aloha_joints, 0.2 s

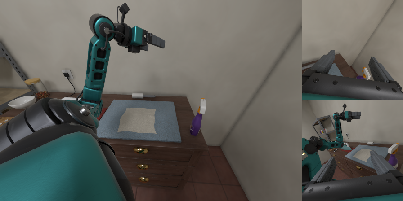R joints 31 37 -15 126 -65 65 -27, 346 -53 386, -5 99 -10, 99 4 -14, 94. L joints 24 57 36 124 -115 87 23, 434 435 483, 96 -4 -29, 1 -98 20, 94. Torso joints 261. Camera 98 66 533, 54 62 -56, 75 -66 0
[0.416, 0.990, 0.623, 2.163, -2.009, 1.513, 0.397, 1.00, 0.547, 0.645, -0.260, 2.193, -1.143, 1.141, -0.470, 1.00, 0.261]

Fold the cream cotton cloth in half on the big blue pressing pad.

[0.429, 1.010, 0.442, 2.093, -2.108, 1.465, 0.513, 1.00, 0.547, 0.645, -0.260, 2.192, -1.142, 1.141, -0.470, 1.00, 0.261]
